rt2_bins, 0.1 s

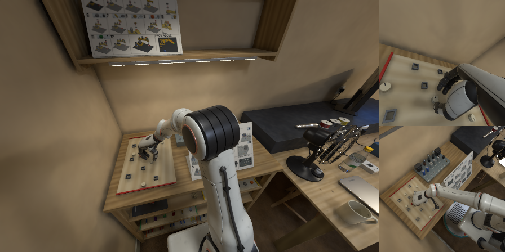R 604 236 881, 0 0 -100, 57 82 0, 34, tips 21 39 176, 34 94 178, 8 94 177, -14 57 94, -30 55 85. Base. Camera 25 134 1545, 77 -21 -61, -27 -96 0

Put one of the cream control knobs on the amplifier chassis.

0 128 128 125 130 128 125 192 128 128 128 128 128 128 128 128 128 128 128 128 128 128 128 128 128 128
